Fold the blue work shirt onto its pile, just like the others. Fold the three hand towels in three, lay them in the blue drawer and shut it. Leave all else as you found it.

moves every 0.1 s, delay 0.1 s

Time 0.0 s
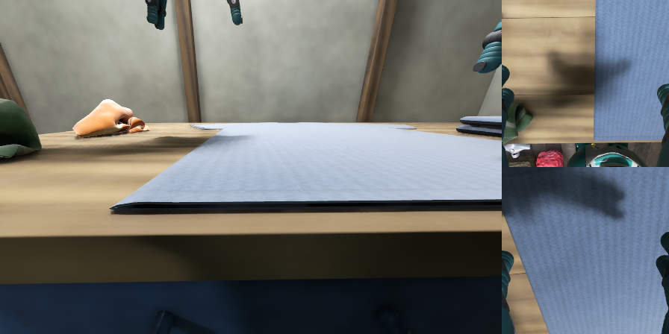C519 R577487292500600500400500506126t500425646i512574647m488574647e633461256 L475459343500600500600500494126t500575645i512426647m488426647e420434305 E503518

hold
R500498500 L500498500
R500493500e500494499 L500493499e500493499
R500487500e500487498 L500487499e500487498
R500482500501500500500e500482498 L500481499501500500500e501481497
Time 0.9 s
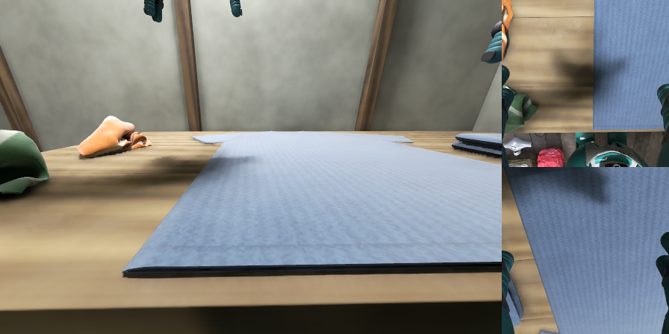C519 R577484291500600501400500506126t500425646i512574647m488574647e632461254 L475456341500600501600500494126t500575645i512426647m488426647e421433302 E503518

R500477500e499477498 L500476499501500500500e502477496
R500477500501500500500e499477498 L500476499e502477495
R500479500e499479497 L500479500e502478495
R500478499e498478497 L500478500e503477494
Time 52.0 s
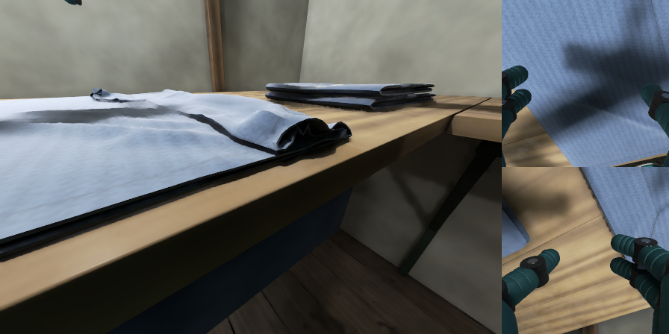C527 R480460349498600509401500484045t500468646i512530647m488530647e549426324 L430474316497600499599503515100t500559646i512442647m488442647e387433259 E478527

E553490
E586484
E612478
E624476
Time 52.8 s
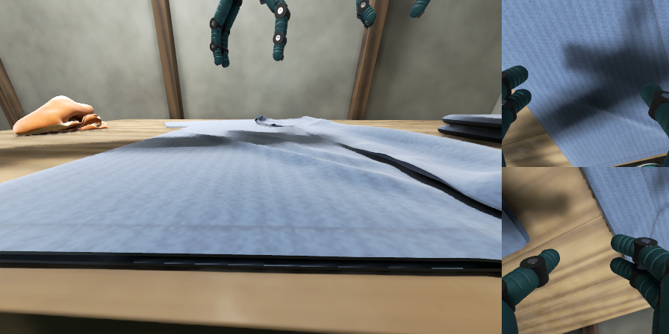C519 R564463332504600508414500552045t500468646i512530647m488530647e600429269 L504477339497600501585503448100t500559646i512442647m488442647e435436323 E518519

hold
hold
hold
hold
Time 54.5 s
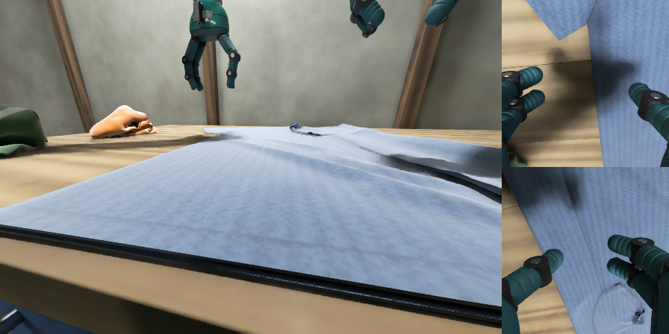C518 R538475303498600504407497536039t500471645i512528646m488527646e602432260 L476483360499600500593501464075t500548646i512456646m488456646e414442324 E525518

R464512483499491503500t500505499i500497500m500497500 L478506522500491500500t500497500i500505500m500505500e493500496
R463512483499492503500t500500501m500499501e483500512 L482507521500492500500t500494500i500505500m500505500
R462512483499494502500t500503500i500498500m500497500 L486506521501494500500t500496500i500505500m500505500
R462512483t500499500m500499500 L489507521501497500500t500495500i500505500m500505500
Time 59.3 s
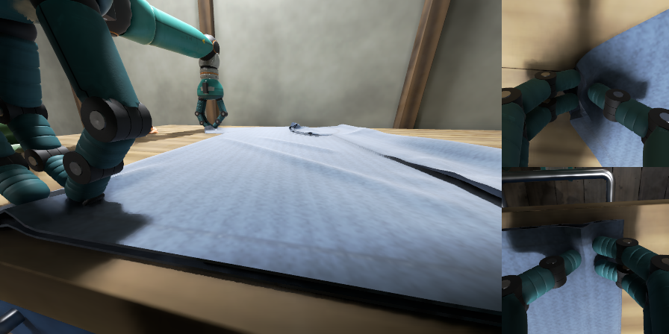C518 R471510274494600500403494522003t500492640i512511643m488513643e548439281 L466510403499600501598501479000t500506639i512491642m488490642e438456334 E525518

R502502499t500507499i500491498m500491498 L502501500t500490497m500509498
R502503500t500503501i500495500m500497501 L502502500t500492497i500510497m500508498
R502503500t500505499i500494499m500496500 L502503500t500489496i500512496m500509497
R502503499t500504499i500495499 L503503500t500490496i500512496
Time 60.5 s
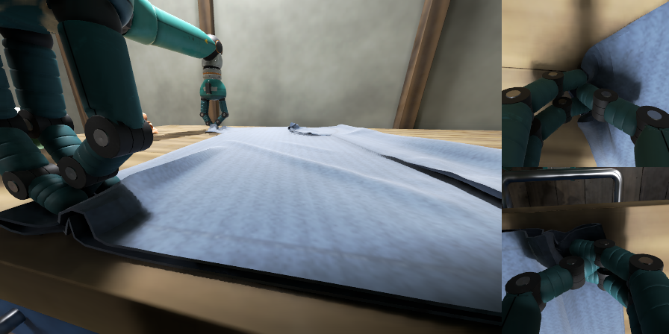C518 R473511273494600501403494522000t500506638i512495640m488497640e550440281 L468510403499600501598502479000t500501640i512493644m488501642e438456334 E525518

Rt500514491i500489495m500488495 Lm500512493
Rt500514490i500488494m500487494 Lt500481488i500522489m500512493
Rt500515491i500486493m500485493
Ri500486493
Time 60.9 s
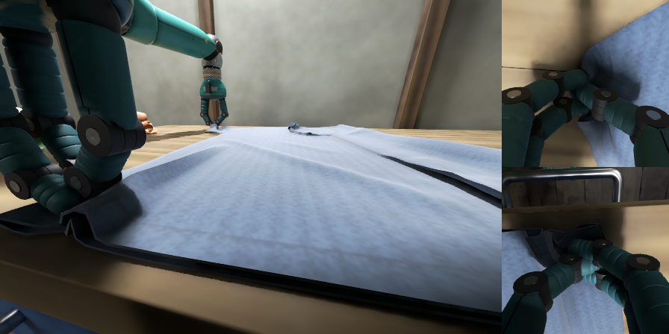C518 R473511273494600501403494522000t500509637i512493640m488495641e550440281 L468510403499600501598502479000t500501641i512493645m488501642e438456334 E525518

Rt500515491m500486493 Lm500513493
Ri500487493m500486493
Rt500516489i500486492
R500501500500500499500t500513490i500489494m500489494
R500499500t500500499i500502500m500501500 L501502500m500513492
R499497501t500487505i500513504m500511504 L501500500
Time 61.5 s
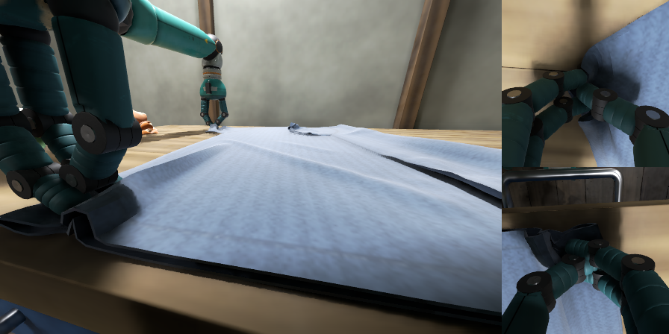C518 R473511273495600501403495522000t500509639i512492641m488494641e550439281 L468510403499600501598502479000t500501641i512493645m488501642e438456334 E525518

R498497501t500474507i500526505m500520504 L502497500t500480487
R497498501501501499500t500482507i500516505m500514505 L503493500i500523488
R497499501t500475507i500522505m500521505 L503490500
R498497500500500500500t500451512i500503503m500503503 L503490499
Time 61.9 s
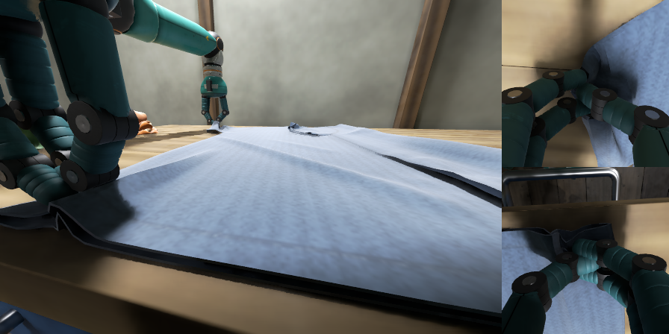C518 R473510273496600502403496523000t500506638i512497641m488498641e548438281 L469508403499600501598501479000t500499640i512493645m488506640e439456334 E525518

R500494500t500445512i500495499m500494498 L503491499i500523487m500509495
R501492501t500433506i500522507m500522506 L503492500
R502492500t500463498i500534505m500534505 L502495500i500523487
R501494500 L502497499
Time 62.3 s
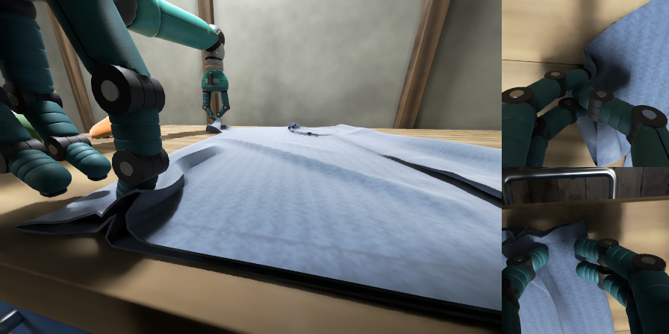C518 R473507274495600501403495522039t500448649i512505644m488505644e548437281 L470504402499600501598501479000t500497639i512494645m488506640e441454334 E525518

Rt500502498i500519501 Lt500484489
Rt500509499 L500500500
Rt500514499
Rt500515500 Lt500484489
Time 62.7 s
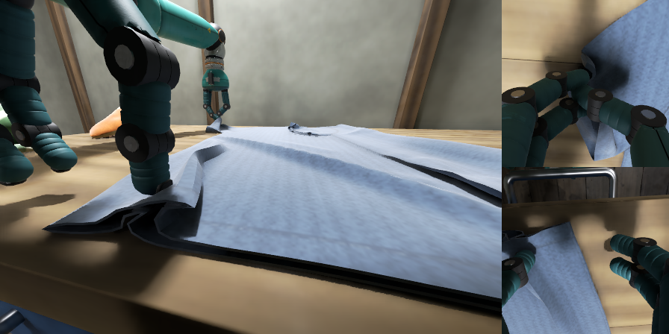C518 R473506274496600501403495522066t500447646i512530647m488530647e549437280 L471504402499600501598502479000t500497639i512495645m488507639e441453334 E525518

R502496499t500503500i500497500m500496500
R505489498500500499500t500506500i500507500m500507500 Li500523488
R511486497499500498500t500500499i500512500m500512500 Lt500484489
R520490495t500501500m500512500 Lt500483488i500523487
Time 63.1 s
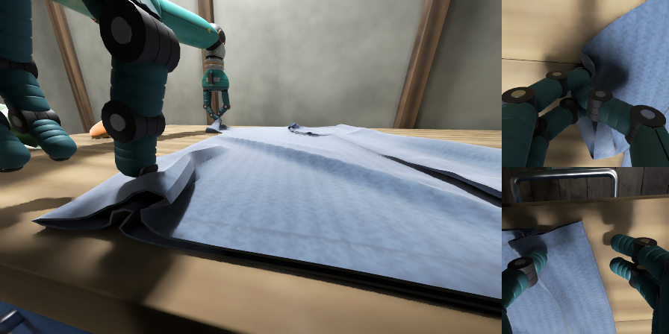C518 R474503273496600501403496522057t500457646i512532647m488532647e550436280 L471504402499600501598501479000t500497640i512496646m488507639e441453334 E525518

R527494494500499499500 Lm500509496
R530498493e527495497
R524503494 Lm500509495
R513510497 Lt500482488i500523487m500509494
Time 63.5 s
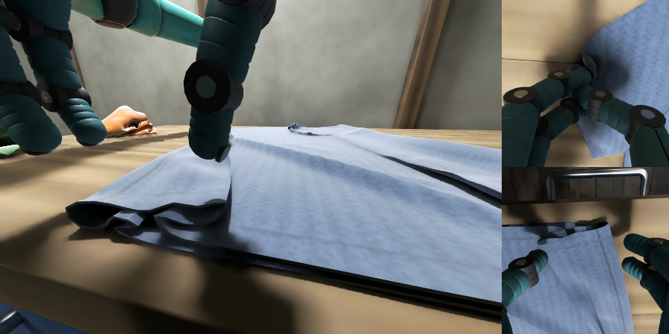C518 R486501270498600501402497522067t500457646i512542647m488541647e559434279 L471504402499600501598501479000t500497640i512496646m488508640e441454334 E525518

R504512499
hold
Lt500482487
R500500500 Lm500509495
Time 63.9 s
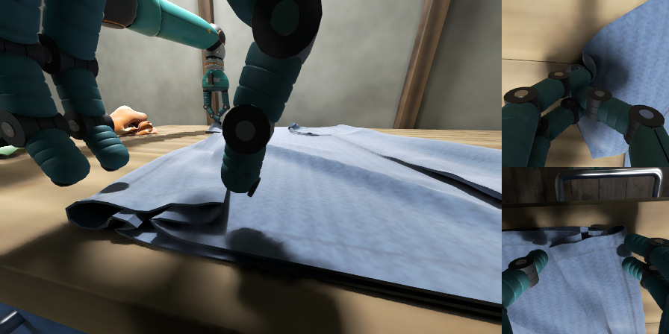C518 R488505269498600501402498522067t500457646i512542647m488542647e562435279 L471504402499600501598502479000t500496640i512496646m488508640e441454334 E525518

hold
R503501501499501499500t500495500i500505500m500505500
R509502503499501498500 Li500524486
R510506504
R506512503
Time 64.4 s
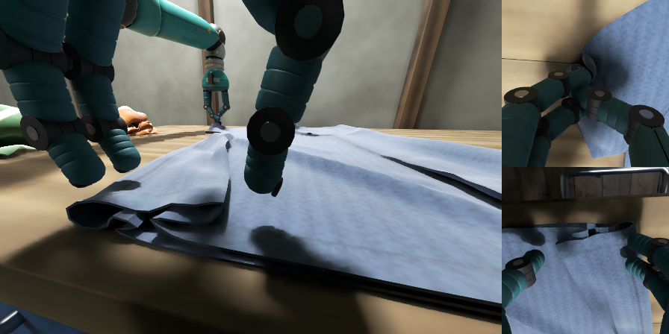C518 R490505270500600500403500522075t500453646i512546647m488545647e563436279 L471504402499600501598501479000t500496640i512496646m488508640e441454334 E525518

R502512502t500499500 Lt500481487m500509494
R500507500m500501500
hold
R500500500 Lm500510494
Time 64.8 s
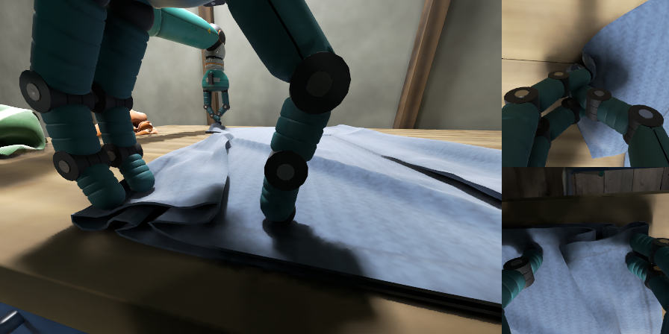C518 R491509271500600500403500522077t500452646i512547647m488546647e565438280 L471504402499600501598502479000t500496640i512496646m488508640e441453334 E525518

Lt500481486
hold
R500502500
R500503500
R500503500
R500503500
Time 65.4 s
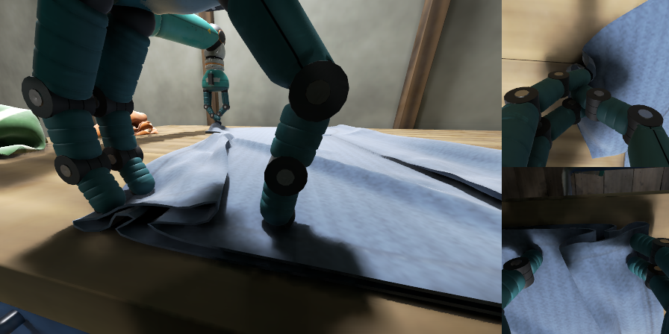C518 R491510271499600500403499522077t500452646i512547647m488547647e565438280 L471504402499600501598502479000t500496640i512496646m488509640e441454334 E525518

R500503500
R500503500499500499500
hold
hold
hold
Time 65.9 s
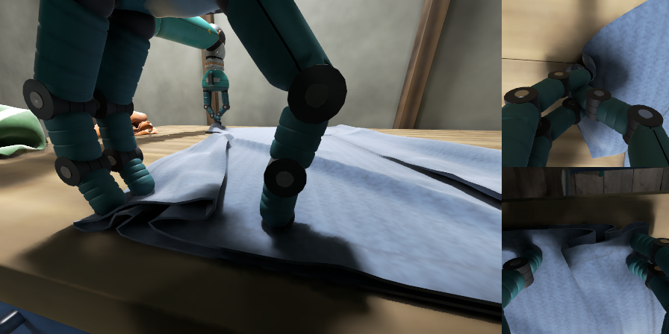C518 R491510271499600499403499522078t500452646i512547647m488547647e564439280 L471504402499600501598502479000t500496640i512496646m488509640e441454334 E525518

Rm500501500
hold
Ri500501500
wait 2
Rt500497500i500504500m500504500
R498503500t500496500m500505500
R497503501t500493499i500508500m500508500
R496503501t500493499i500508500m500509500
R496503501t500491499i500510500m500510500
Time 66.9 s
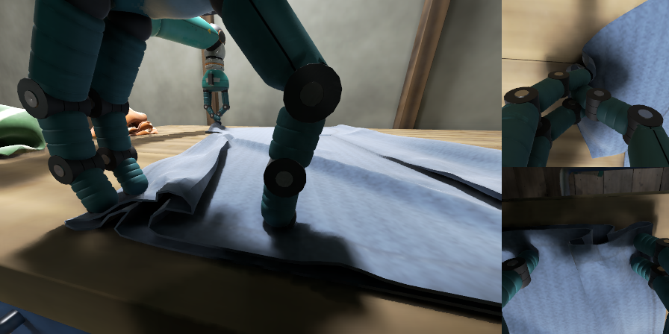C518 R490510271499600499403499522086t500447645i512551646m488551646e564439280 L471504402499600501598502479000t500496640i512496646m488509640e441454334 E525518

R497503501t500492500i500509500m500509500
R497503501t500492500i500508500m500509500
R496503500t500494500i500507500m500507500
R496503500t500493499i500508499m500508499
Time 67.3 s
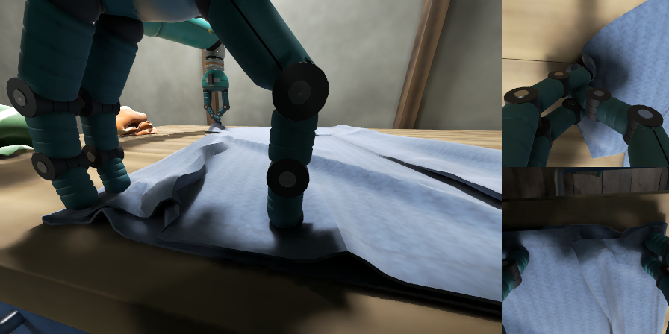C518 R489510272499600499403499522105t500438645i512561646m488561646e563439281 L471504402499600501598502479000t500496640i512496646m488509640e441454334 E525518

R497503501t500494499
R497503501t500492499i500507499m500508499
R496502501t500493499i500504500
R496503501t500493499i500506500m500508499
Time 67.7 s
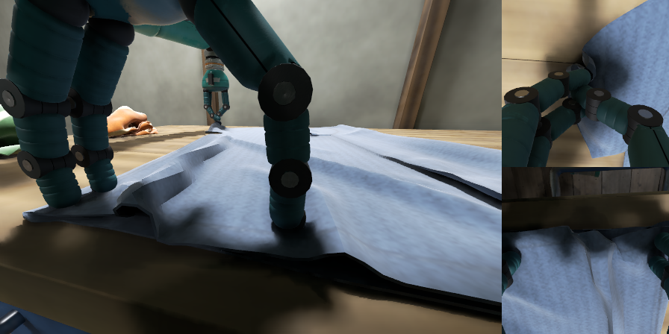C518 R487510272499600499403500522120t500431644i512569645m488568646e561439281 L471504402499600501598502479000t500496640i512496646m488509640e441454334 E525518

R497503501t500496501m500505500
R497502501t500497501i500505501m500507500
R496503501t500500502
R496503501t500499501i500505500m500506499
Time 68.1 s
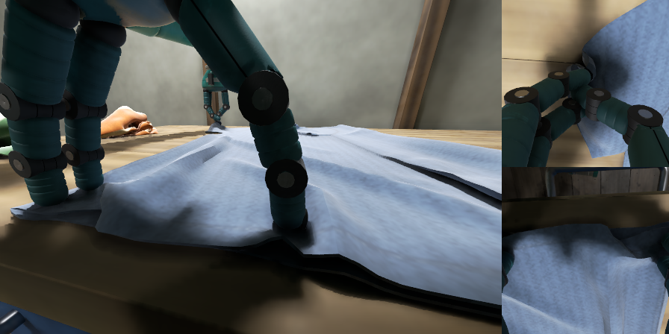C518 R486510272500600499403500522126t500426644i512574646m488574646e560440281 L471504402499600501598502479000t500496640i512496646m488509640e441454334 E525518

R496503500t500502502
R497503500t500503502i500502500m500502500
R498503500t500504502m500499501
Rt500504502i500500499m500496502
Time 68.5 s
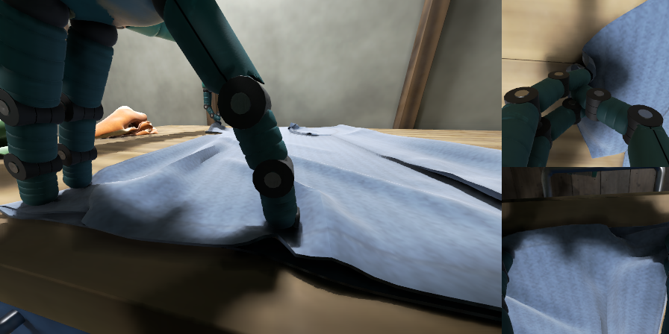C518 R485510272500600499403500522126t500425645i512577647m488580645e558440281 L471504402499600501598502479000t500496640i512496646m488509640e441454334 E525518

Ri500499499m500495501
Rm500495501
Ri500499500m500495501
Ri500499500m500495501
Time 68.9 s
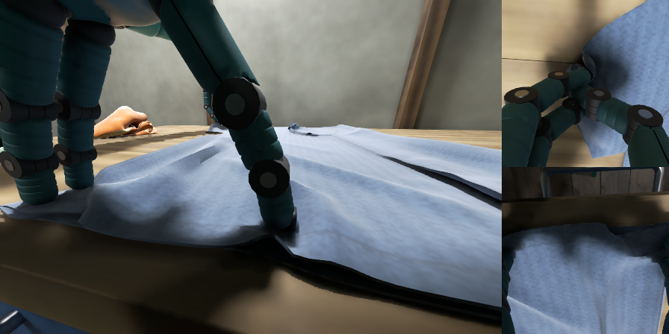C518 R485510272500600499403500522126t500425646i512576646m488576646e558440281 L471504402499600501598502479000t500496640i512496646m488509640e441454334 E525518

R500499500
R500496500i500499500m500495501
R499492501501500501500i500499500m500498501
R496485501501500502500t500499499m500501500
R493484501501500503500t500502499i500494501m500495500
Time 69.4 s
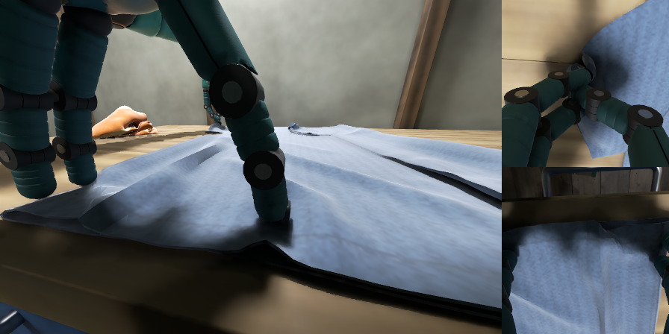C518 R484508272500600500402500522126t500428647i512574646m488571647e558439281 L471504402499600501598502479000t500496640i512496646m488509640e441453334 E525518

R490490502m500495500
R488496503t500509499i500489500m500489500
R487499503t500510499i500489499m500489499
R487500503t500509499i500490499m500489499
